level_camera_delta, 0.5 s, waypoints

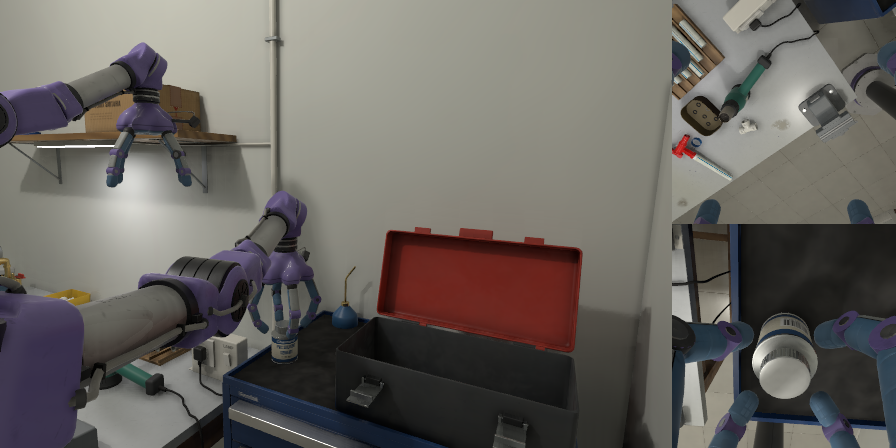R -118 383 925, 0 100 0, 39 0 -92, 79, tips 0 -49 179, 49 0 179, 0 49 179, -49 0 179. L -460 44 1005, 0 100 0, 93 0 -36, 195, tips 0 110 179, 110 0 179, 0 -110 179, -110 0 179. Camera 1433, 0 15 99, 100 -1 0

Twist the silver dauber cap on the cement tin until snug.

R500500500500500500480t500512500i489500500m500491500r511500500
